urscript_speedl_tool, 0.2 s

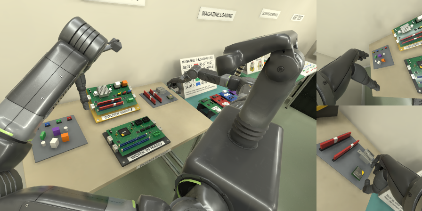R 202 587 982, 0 100 0, -73 0 68, 27, tips 16 18 106, 16 76 107, 6 44 74, -10 40 66, -22 39 60. L -205 315 415, 0 100 0, 81 0 -58, 96, tips 15 12 123, 21 -106 124, 4 -106 125, -13 -107 122, -28 -104 102. Camera 638, 10 59 80, 99 -16 0

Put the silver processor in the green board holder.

speedl(in_tool([0.004, 0.000, 0.000, 0.00, 0.00, 0.02]), a=5) # right
rq_move(184) # right
set_thumb([0.000, 0.000, 0.000]) # right
set_index([0.000, 0.000, 0.000]) # right
set_middle([0.000, 0.000, 0.000]) # right
set_ring([0.000, 0.000, 0.000]) # right
set_little([0.000, 0.000, 0.000]) # right
speedl(in_tool([0.000, 0.000, 0.000, 0.00, 0.00, 0.00]), a=5) # left
rq_move(0) # left
set_thumb([0.000, 0.000, 0.000]) # left
set_index([0.000, 0.000, 0.000]) # left
set_middle([0.000, 0.000, 0.000]) # left
set_ring([0.000, 0.000, 0.000]) # left
set_little([0.000, 0.000, 0.000]) # left
